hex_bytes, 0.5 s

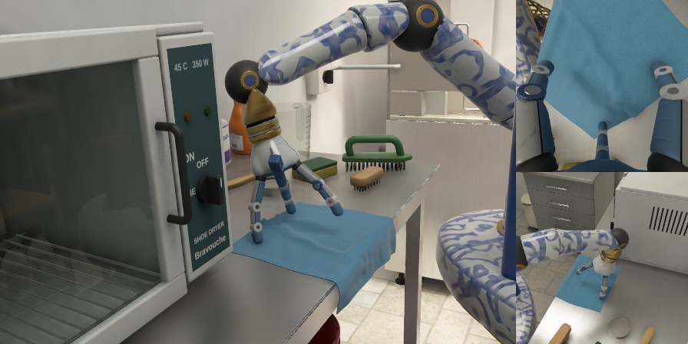R 42 348 839, 28 95 -14, -84 31 44, 142, tips 0 -82 147, 70 42 147, -70 42 147. Camera 374, -2 30 96, 100 7 0

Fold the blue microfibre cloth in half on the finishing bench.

7D88D47BA8087E97A80008008008008017F38047F07F87F8
